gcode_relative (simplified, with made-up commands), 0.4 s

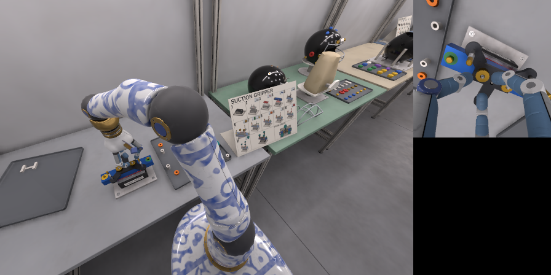R 479 200 145, 0 0 -100, 8 100 0, 32, tips 0 -24 146, 21 12 146, -21 12 147. Base. Head -30 47. Camera 9 111 657, 59 -34 -73, -50 -87 0

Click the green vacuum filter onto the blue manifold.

G91 G1 X12.2 Y-34.2 Z30.8 A-0.2 B0.0 C11.9 S32.1
